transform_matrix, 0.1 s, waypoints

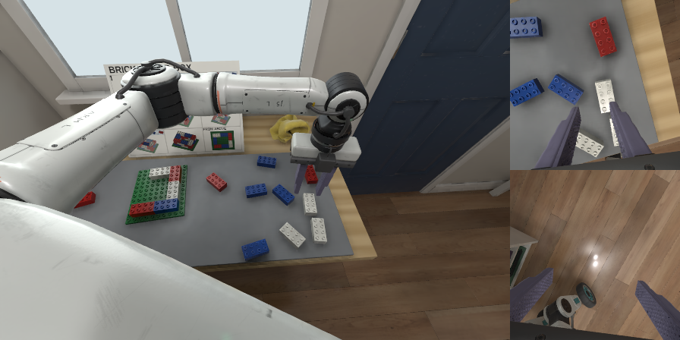R 271 -500 121, 0 0 -100, -71 -71 0, 128. L 457 7 100, -1 1 -100, 28 -96 -1, 45. Base. Head 22 51. Camera 141 28 530, 58 24 -78, 38 -93 0
right matrix: 0.708 -0.706 0.002 0.271 -0.706 -0.708 -0.002 -0.500 0.003 0.001 -1.000 0.121; gripper: 0.128
left matrix: 0.960 0.279 -0.014 0.457 0.279 -0.960 0.009 0.007 -0.010 -0.012 -1.000 0.100; gripper: 0.045
base: 0.000 0.000 0.000
head: 0.385 0.890

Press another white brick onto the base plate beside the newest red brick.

right matrix: 0.702 -0.712 0.000 0.271 -0.712 -0.702 -0.002 -0.500 0.002 0.001 -1.000 0.121
left matrix: 0.949 0.314 0.000 0.467 0.314 -0.949 -0.001 -0.013 0.000 0.001 -1.000 0.096
head: 0.367 0.886
